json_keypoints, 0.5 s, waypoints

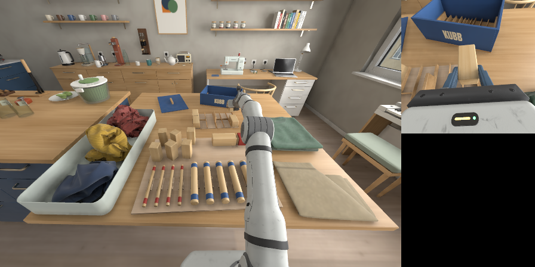R 959 -86 942, 80 4 -60, 6 -100 1, 45. Base. Head 0 37. Camera 11 149 1407, 80 -1 -60, -1 -100 0
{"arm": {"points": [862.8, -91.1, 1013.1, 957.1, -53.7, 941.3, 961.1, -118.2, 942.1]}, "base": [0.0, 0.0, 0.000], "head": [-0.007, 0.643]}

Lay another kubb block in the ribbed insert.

{"arm": {"points": [865.5, -80.0, 962.7, 961.1, -55.8, 889.1, 964.6, -110.1, 896.2]}, "base": [0.1, 0.0, 0.000]}
